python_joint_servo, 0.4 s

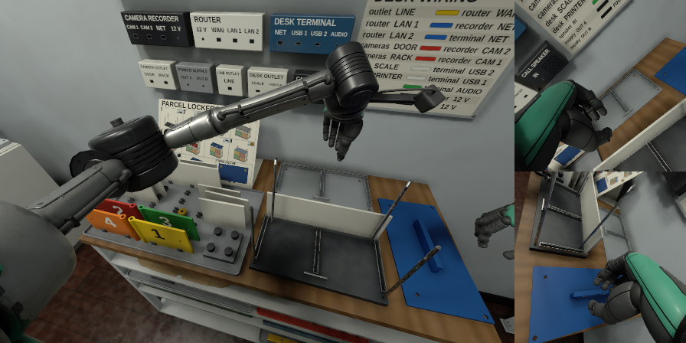R joints 47 80 -53 89 116 -62 -64, 449 -400 192, 0 0 -100, 50 87 0, 25, tips 15 27 124, 21 67 126, 4 67 125, -12 67 122, -27 70 109. L joints 78 16 -68 94 44 -89 60, 523 -57 326, 3 -3 -100, -99 16 -3, 20, tips 15 -29 124, 21 -64 126, 4 -64 126, -12 -65 122, -27 -67 109. Torso joints 350. Base. Head 15 40. Camera 97 22 614, 72 20 -67, 27 -96 -1
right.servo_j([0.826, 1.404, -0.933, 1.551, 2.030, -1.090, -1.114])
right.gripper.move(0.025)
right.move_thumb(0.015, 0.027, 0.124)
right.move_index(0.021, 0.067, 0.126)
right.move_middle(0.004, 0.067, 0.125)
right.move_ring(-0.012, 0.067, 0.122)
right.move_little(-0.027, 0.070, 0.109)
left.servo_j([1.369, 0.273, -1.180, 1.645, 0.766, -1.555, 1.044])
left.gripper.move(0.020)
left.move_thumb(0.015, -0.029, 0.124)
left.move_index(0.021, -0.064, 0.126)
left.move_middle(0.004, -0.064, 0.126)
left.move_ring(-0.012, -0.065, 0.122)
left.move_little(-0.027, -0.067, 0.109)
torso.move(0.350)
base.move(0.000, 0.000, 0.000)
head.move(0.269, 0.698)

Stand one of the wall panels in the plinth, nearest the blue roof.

right.servo_j([0.827, 1.404, -0.933, 1.552, 2.029, -1.090, -1.112])
right.gripper.move(0.024)
right.move_middle(0.004, 0.067, 0.126)
left.servo_j([1.367, 0.459, -1.121, 1.781, 0.842, -1.587, 0.998])
left.gripper.move(0.013)
left.move_thumb(0.015, -0.033, 0.124)
left.move_index(0.021, -0.058, 0.125)
left.move_middle(0.004, -0.060, 0.126)
left.move_ring(-0.012, -0.061, 0.122)
left.move_little(-0.027, -0.063, 0.109)
